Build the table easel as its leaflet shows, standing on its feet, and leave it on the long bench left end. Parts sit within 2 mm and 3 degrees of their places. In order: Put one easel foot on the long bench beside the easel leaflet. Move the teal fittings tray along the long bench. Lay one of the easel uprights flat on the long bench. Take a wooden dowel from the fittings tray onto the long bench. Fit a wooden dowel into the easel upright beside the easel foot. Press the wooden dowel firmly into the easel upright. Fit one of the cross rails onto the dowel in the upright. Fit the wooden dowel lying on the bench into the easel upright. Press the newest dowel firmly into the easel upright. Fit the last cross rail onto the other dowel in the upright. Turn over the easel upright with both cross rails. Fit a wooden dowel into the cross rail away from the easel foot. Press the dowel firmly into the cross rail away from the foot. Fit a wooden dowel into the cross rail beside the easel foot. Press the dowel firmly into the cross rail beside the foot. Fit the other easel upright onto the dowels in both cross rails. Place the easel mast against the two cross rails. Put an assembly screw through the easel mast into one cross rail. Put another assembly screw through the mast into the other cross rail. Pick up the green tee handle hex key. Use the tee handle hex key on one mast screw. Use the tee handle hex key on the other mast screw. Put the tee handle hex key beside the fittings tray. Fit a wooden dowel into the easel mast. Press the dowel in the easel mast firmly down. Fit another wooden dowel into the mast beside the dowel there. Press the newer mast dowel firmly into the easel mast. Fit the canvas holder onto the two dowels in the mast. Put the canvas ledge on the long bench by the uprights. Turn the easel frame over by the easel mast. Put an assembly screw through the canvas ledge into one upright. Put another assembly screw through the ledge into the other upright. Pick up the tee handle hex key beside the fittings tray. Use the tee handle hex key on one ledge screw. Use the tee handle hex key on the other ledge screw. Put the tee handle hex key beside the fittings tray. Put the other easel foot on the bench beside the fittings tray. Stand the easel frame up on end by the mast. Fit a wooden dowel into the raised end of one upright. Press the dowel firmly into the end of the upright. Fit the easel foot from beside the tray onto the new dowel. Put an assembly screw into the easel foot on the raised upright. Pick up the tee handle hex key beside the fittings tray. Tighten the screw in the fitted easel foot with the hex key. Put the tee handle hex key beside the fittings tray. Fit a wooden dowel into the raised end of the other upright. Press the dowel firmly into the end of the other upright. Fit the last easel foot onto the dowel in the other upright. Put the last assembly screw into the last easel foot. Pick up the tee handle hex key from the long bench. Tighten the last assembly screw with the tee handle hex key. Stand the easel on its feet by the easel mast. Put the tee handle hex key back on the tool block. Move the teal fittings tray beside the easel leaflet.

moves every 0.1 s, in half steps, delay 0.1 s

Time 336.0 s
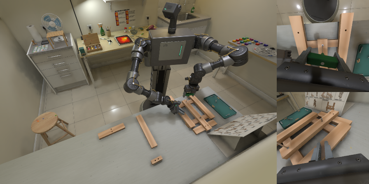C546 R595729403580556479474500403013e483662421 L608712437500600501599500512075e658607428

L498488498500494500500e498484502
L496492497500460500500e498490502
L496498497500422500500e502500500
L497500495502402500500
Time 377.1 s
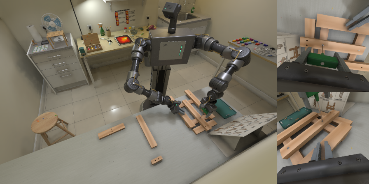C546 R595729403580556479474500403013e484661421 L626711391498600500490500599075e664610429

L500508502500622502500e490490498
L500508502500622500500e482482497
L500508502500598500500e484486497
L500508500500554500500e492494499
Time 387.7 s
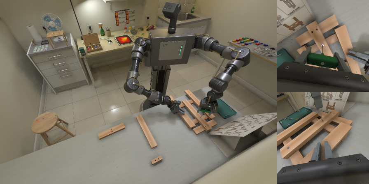C546 R595729403580556479474500403013e484661421 L626712390499600498405500532075e664610429

hold
hold
R498506500 L499504496500502500500
R498496500 L499496496500498500500
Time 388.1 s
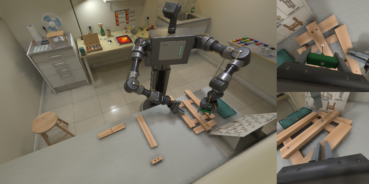C546 R595729403580556479474500403013e484661421 L627712390498600498405499532075e664610429

R498478500 L499484496498498500500
R500460498 L500470498
R498456500 L510464512489500502500
R500464502 L522470534484500507500
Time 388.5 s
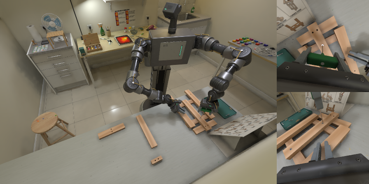C546 R595724403579557479474500403013e482657420 L627707390498600496405500531075e667607431

R500478500 L542488560473504514500
L557504581464506518500
L560512596458506521500
L555512601457506523500
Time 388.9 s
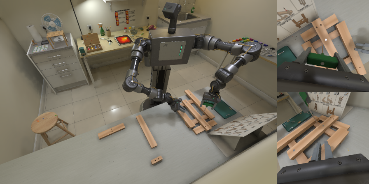C546 R595721403579557479474500403013e482655419 L637707405488596473406498535075e693609446

L555508603457506523500e658588662
L555506601457506523500
L559504600455506523500
L564504599455506523500
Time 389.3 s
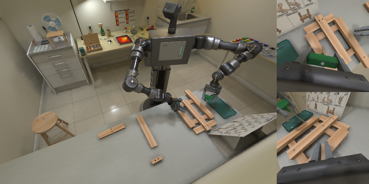C546 R595721403579557479474500403013e482655419 L646708422474583451408494539075e715622471

L564506597456506521500
L563508592456506521500
L563508590454504520500
L567506593452504520500
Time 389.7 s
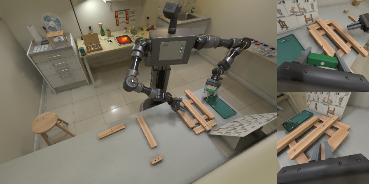C546 R595721403579557479474500403013e482655419 L659710444460558429411494545075e727630522

L570506596454504518500
L570508598454506518500
L564508599456508519500e498548467
L555508599458508519500e493584462
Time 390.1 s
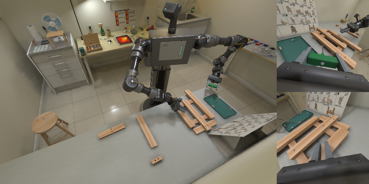C546 R595721403579557479474500403013e482655419 L672711461454533417412497548075e727630528

L538508582467508516500e488592478
L522510559476506512500e486580500
L509512540482504509500e486560520
L504512523489502506500e489534537
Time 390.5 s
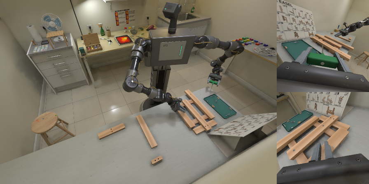C546 R595721403579557479474500403013e482655419 L680712474449512415414499551075e725642524

L507512519491502505500e489530539
L511512520493502505500e488526543
R500498500 L511520518493502503500e484534542
L507540516493500503500e476550542
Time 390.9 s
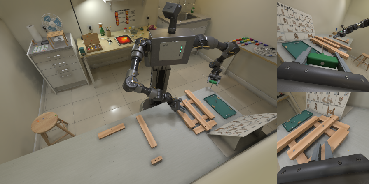C546 R595721403579557479474500403013e482655419 L681715479447505415415500553075e722650533

L504556511e470562541
L499564506e469564539
L498556502e472550530
L498540498e480536519
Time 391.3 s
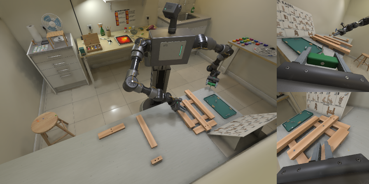C546 R595721403579557479474500403013e482655419 L682725480447502415415500553075e718659539

L498522498e488518510
hold
hold
hold
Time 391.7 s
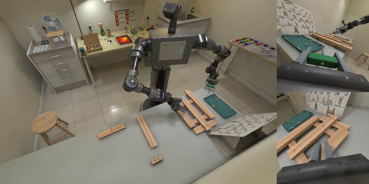C546 R595721403579557479474500403013e482655419 L682729480448503415415500552075e715664542

hold
hold
hold
L500498502
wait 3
L500506502
L499512504
L497522504e485520518
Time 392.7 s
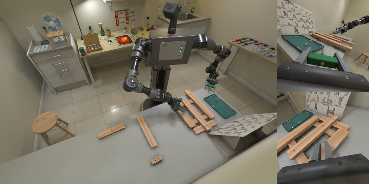C546 R595721403579557479474500403013e482655419 L682730480448503415415500552075e714665542

L497530506500502498500e481524525
L497534506e478526522
L499530504e481524515
L500522500e486518512
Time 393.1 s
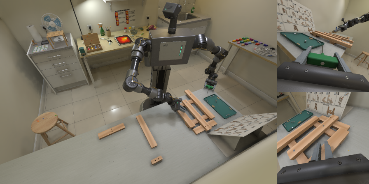C546 R595721403579557479474500403013e482655419 L681735481447503415415501553075e711669546

L500516500e488512510
L500508500e492504509
L500504502
hold
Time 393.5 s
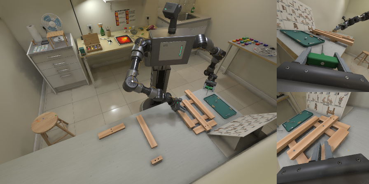C546 R595721403579557479474500403013e482655419 L681738481447503415415501553075e709672548

hold
L500504500502500500522
hold
hold
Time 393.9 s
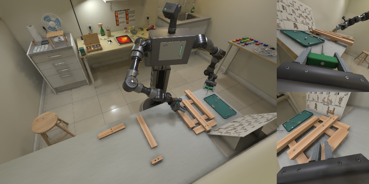C546 R595721403579557479474500403013e482655419 L681738481447504415415500553079e709672548

L500502500
hold
hold
hold
hold
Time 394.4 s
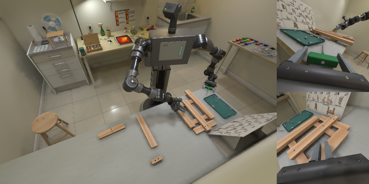C546 R595721403579557479474500403013e482655419 L681739481447504415415500553097e709672548

L500490500500500500460
L500478500500500500460
L502458498500500500460
L501442496500500498460
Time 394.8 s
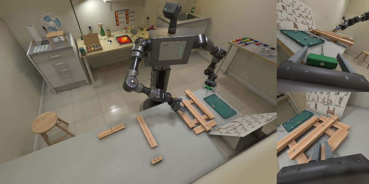C546 R595721403579557479474500403013e482655419 L681737481447504415415500553094e710670548

L498438487503502494460
L494446475508504491460
L492464456517508483460
L487480437527514474471
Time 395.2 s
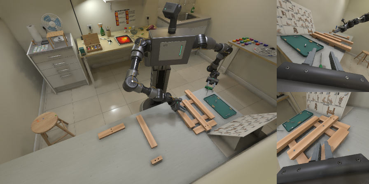C546 R595721403579557479474500403013e482655419 L681726479446508416416502554037e718656542

L483494424532518467500
L482502418537520464500
L482506418539520462500
L482506418540520460500
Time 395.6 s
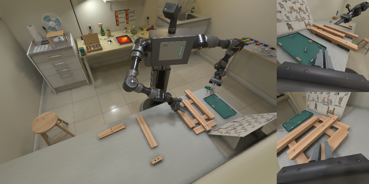C546 R595721403579557479474500403013e482655419 L678724462442539428424506565005e727632525

L485504422535520464500
L489502423533518465500
L491502427532516467500
L492502433532516469500
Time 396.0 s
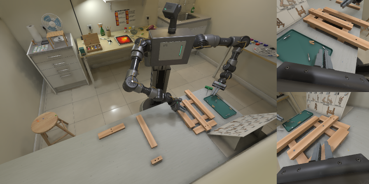C546 R595721403579557479474500403013e482655419 L675725448446564445433507574005e727629521

L494502440532514471500
L496506440532514469500
L494512440530516469500
L493526450525514476500
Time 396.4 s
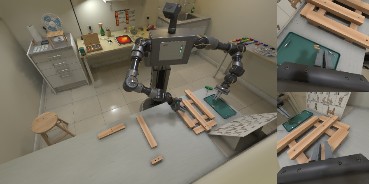C546 R595721403579557479474500403013e482655419 L674725436457583465442504581005e724648514

L494542466517510483500
L497546485512504490500
L498538498
L499522504
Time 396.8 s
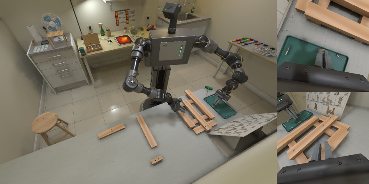C546 R595721403579557479474500403013e482655419 L673732427466592479448500585005e718661498

hold
L500502500
hold
hold
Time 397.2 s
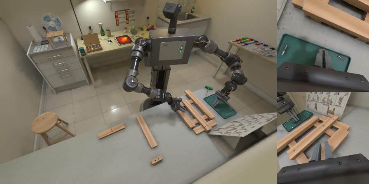C546 R595721403579557479474500403013e482655419 L673735428467592480448500585005e717662498

L498504500500500500495
L498510500
L498516500
L500518498
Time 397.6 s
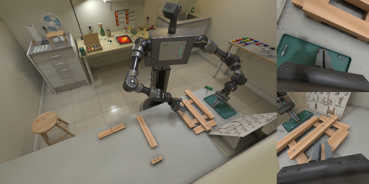C546 R595721403579557479474500403013e482655419 L673736428467592480448500585000e717663498

L500514498
L500510500
hold
L502506502
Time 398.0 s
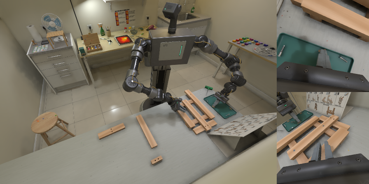C546 R595721403579557479474500403013e482655419 L673738427467592480448500585000e716664498

L504506503
L507506505
L509506506
L509508506
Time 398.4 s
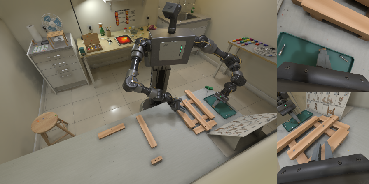C546 R595721403579557479474500403013e482655419 L674738428467592480448500585000e717664499

L509508506
L511506508
L511506508
L509506508
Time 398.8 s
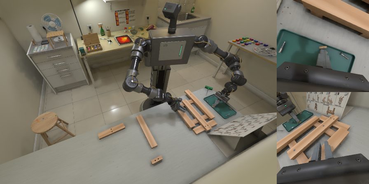C546 R595721403579557479474500403013e482655419 L676739429467592480448500585000e717663500

L507506505
L505506505
L504504503
L502502502
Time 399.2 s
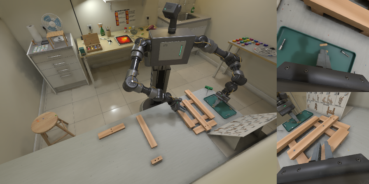C546 R595721403579557479474500403013e482655419 L677739430467592480448500585000e718662501

L500498500
L500490500
L500474500
L502462500
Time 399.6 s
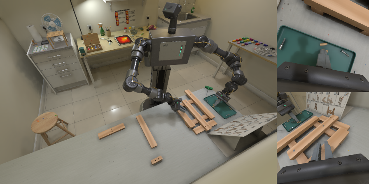C546 R595721403579557479474500403013e482655419 L678738430467592480448500585000e718661501

L500462502
L500470502
L500482500
hold
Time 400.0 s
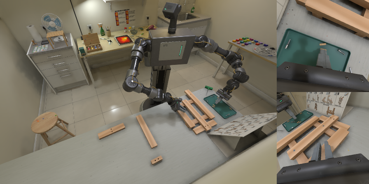C546 R595721403579557479474500403013e482655419 L678732431467592480448500585000e719658501

hold
hold
L487486494500500500514
L478478488500498500507
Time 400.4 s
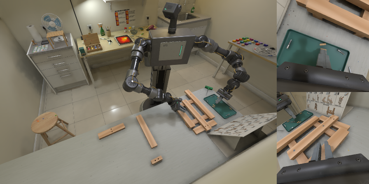C546 R595721403579557479474500403013e482655419 L677730430467592480448500585000e719658501

L479500490
L490532498
L498540502
L500528500
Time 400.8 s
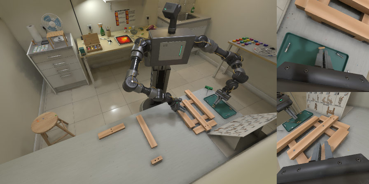C546 R595721403579557479474500403013e482655419 L674733429467592480447500585004e718661499

hold
hold
hold
L500500500
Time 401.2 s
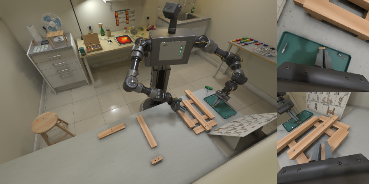C546 R595721403579557479474500403013e482655419 L674735429467592480447500585004e718661499

hold
L500502500500500500495
L500506498
L500510498
L500516500
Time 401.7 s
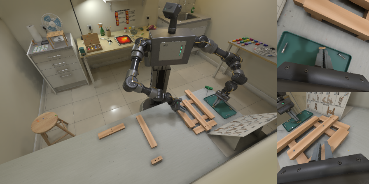C546 R595721403579557479474500403013e482655419 L675735429467592480447500585003e717662499

L500516500
L500512500
L500508500
hold
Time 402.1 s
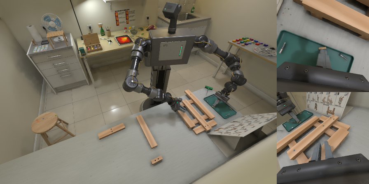C546 R595721403579557479474500403013e482655419 L675738429467592479447500585000e717663499

L502508502
L505510505
L509510506
L509510508500500500500
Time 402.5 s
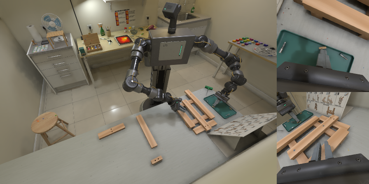C546 R595721403579557479474500403013e482655419 L675738429467592479447500585000e717663499

L509510508
L509510508
L509510508
L509510508
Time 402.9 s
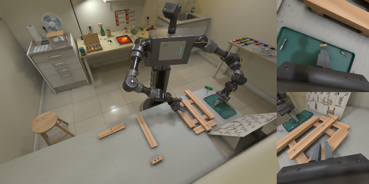C546 R595721403579557479474500403013e482655419 L677738430467592479447500585000e718661501

L509510508
L507510507
hold
L501508504
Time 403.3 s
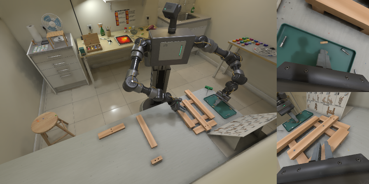C546 R595721403579557479474500403013e482655419 L679739431467592479447500585000e719661502

L500504502
L500498502
L498486502
L498470500
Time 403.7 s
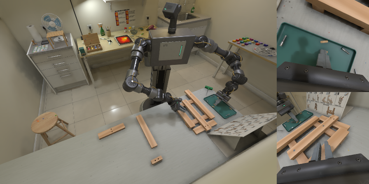C546 R595721403579557479474500403013e482655419 L679739432467592479447500585000e719660503

L500460500
L500464502
L500476502
L500488500
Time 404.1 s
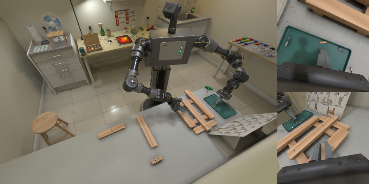C546 R595721403579557479474500403013e482655419 L679732432467592479447500585000e720657503

hold
hold
hold
R502496490511506498500 L500500500504492499514
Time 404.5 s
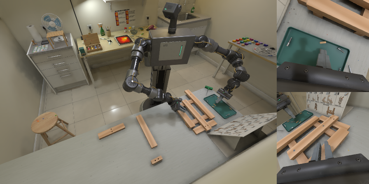C546 R595721403579557479474500403013e482655419 L679731432467592479447500585000e720656503

R504490478521512496500 L500500498511480498500
R505482460540522493500 L501498496521464496500
R506474446557530490500 L501498496530450493500e490498452
R506466432567538488500 L501496494536438492500e489484435
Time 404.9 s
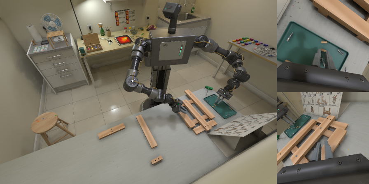C546 R596718398579558482464519409013e483654419 L679731431472595483433493574014e719658500

R509464428573540487500 L503496494538434491500e487478427
R509462426573540487500 L501494496538432491500e483476424
R508464430573540489500 L498494498540432491500e481468422
R509468441561534490500 L498494498540430491500e480456419
